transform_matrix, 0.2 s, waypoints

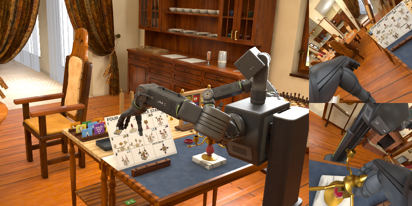R 442 -242 198, 0 1 -100, -72 70 1, 31, tips 13 18 105, 20 61 105, 5 61 106, -8 34 55, -18 33 50. L 342 454 404, 0 0 -100, -100 0 0, 81, tips 13 10 103, 18 -89 104, 3 -90 105, -11 -90 102, -24 -88 86. Base. Camera -657 1361 918, 67 -69 -28, -71 -70 3
right matrix: -0.696 -0.718 -0.001 0.442 -0.718 0.696 0.009 -0.242 -0.006 0.007 -1.000 0.198; gripper: 0.031; thumb: 0.013 0.018 0.105; index: 0.020 0.061 0.105; middle: 0.005 0.061 0.106; ring: -0.008 0.034 0.055; little: -0.018 0.033 0.050
left matrix: 0.000 -1.000 -0.002 0.342 -1.000 0.000 0.000 0.454 0.000 0.002 -1.000 0.404; gripper: 0.081; thumb: 0.013 0.010 0.103; index: 0.018 -0.089 0.104; middle: 0.003 -0.090 0.105; ring: -0.011 -0.090 0.102; little: -0.024 -0.088 0.086
base: 0.000 0.000 0.000

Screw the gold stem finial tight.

right matrix: -0.642 -0.767 -0.005 0.443 -0.767 0.642 -0.004 -0.243 0.007 0.001 -1.000 0.199; index: 0.020 0.060 0.105
left matrix: 0.000 -1.000 -0.002 0.341 -1.000 0.000 -0.001 0.455 0.001 0.002 -1.000 0.404
